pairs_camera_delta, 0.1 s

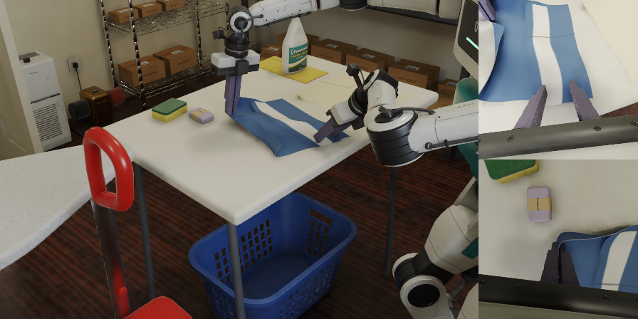R -25 -143 1479, -10 86 50, 86 -18 49, 3. L 236 -68 1393, -33 38 87, 85 -29 45, 47. Camera 687, -3 -86 -51

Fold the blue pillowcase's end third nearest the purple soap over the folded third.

R: position x=-1 y=+0 z=+0 rotation rx=+0.0 ry=-0.1 rz=+0.1 grip=+2 | L: position x=+1 y=+3 z=+1 rotation rx=-0.4 ry=+0.2 rz=-0.2 grip=+1
